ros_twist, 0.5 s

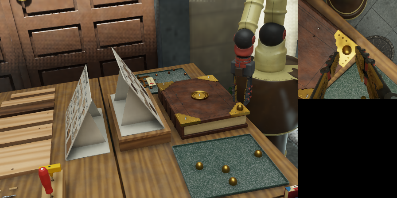R 381 205 1005, 0 0 -100, -49 87 0, 42. Base. Camera 1263 1250 1720, -34 -82 -46, -91 42 -7

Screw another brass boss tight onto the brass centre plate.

twist: {linear: {x: 0.028, y: 0.067, z: 0.035}, angular: {x: 0.00, y: 0.00, z: 0.70}}
gripper: {position: 0.042}
cmd_vel: {linear: {x: 0.000, y: 0.000}, angular: {z: 0.000}}
